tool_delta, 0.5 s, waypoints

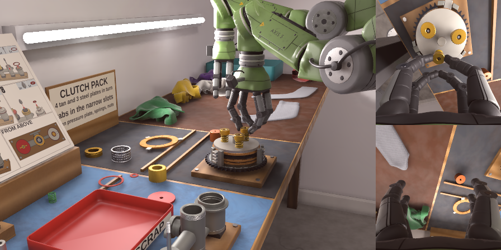R 107 250 1184, -1 100 0, -14 0 -99, 126, tips 18 -74 147, 18 74 147, -18 74 147, -18 -74 147. L 150 288 921, 0 100 -1, -71 1 70, 17, tips 18 17 146, 18 -16 147, -18 -5 143, -18 6 143. Base. Camera 391, 0 29 96, 100 1 0

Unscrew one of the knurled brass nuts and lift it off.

R500500500500501501500 L511517499500499368485t501487494i500522490m500510495r500490495 B500500500
